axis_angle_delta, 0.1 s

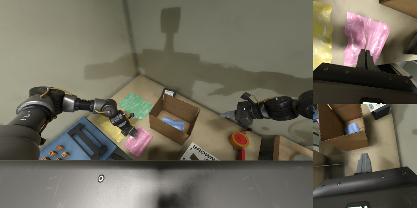R 388 -365 278, 29 50 -82, 87 -50 0, 0. L 339 147 57, -23 -34 -91, -51 -76 41, 3. Base. Head 0 56. Camera 121 -2 784, 56 0 -83, 0 -100 0

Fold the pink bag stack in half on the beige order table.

right position: 0.0 0.1 0.0; rotation: -0.96 0.28 -0.03 0.1; gripper: 0.0
left position: 1.1 1.8 -2.2; rotation: -0.82 0.55 0.14 3.6; gripper: 3.0
base: 0.0 0.0 0.0
head: 0.2 0.1
